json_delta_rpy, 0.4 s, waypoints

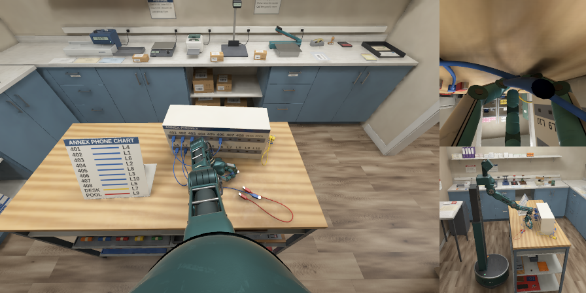R 563 -66 21, 17 -72 -67, 91 -15 40, 12, tips 0 -11 156, 18 10 153, -11 6 152. Base. Head 0 50. Camera 107 0 773, 64 0 -77, 0 -100 0

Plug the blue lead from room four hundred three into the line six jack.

{"arm": {"position": {"x": -0.5, "y": -1.5, "z": 1.4}, "grip": 0.00, "thumb": {"thumb_x": 0.0, "thumb_y": 3.5, "thumb_z": -1.4}, "index": {"index_x": -6.2, "index_y": -3.5, "index_z": -2.6}, "middle": {"middle_x": 0.0, "middle_y": -0.3, "middle_z": 0.0}}}
